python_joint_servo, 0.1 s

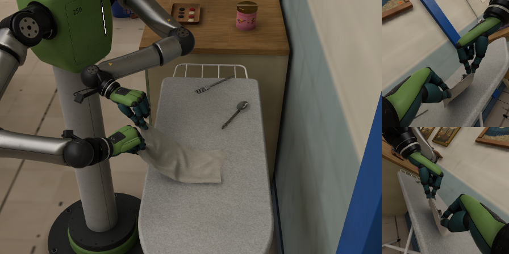R joints 29 64 -33 96 132 -60 -75, 491 -251 999, 12 52 -85, 20 82 53, 0, tips 12 40 125, 17 52 126, 6 45 62, -10 43 56, -22 42 51. L joints 71 -9 -99 105 2 -115 101, 445 -163 1004, 55 1 -84, -84 -3 -55, 0, tips 15 -40 126, 17 -53 126, 7 -45 64, -10 -43 57, -22 -42 51. Camera 1206 -1059 1924, -43 65 -62, 84 54 -1
right.servo_j([0.509, 1.113, -0.568, 1.680, 2.306, -1.055, -1.307])
right.gripper.move(0.000)
right.move_thumb(0.012, 0.040, 0.125)
right.move_index(0.017, 0.052, 0.126)
right.move_middle(0.006, 0.045, 0.062)
right.move_ring(-0.010, 0.043, 0.056)
right.move_little(-0.022, 0.042, 0.051)
left.servo_j([1.234, -0.150, -1.734, 1.825, 0.043, -1.999, 1.766])
left.gripper.move(0.000)
left.move_thumb(0.015, -0.040, 0.126)
left.move_index(0.017, -0.053, 0.126)
left.move_middle(0.007, -0.045, 0.064)
left.move_ring(-0.010, -0.043, 0.057)
left.move_little(-0.022, -0.042, 0.051)

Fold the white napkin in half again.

right.servo_j([0.639, 1.163, -0.609, 1.769, 2.213, -1.072, -1.115])
right.move_thumb(0.017, 0.060, 0.117)
right.move_index(0.021, 0.031, 0.117)
right.move_middle(0.006, 0.045, 0.063)
right.move_ring(-0.011, 0.042, 0.056)
right.move_little(-0.021, 0.041, 0.051)
left.servo_j([1.403, -0.152, -1.676, 1.878, 0.326, -2.014, 1.838])
left.move_thumb(0.016, -0.057, 0.120)
left.move_index(0.019, -0.038, 0.120)
left.move_middle(0.006, -0.045, 0.064)
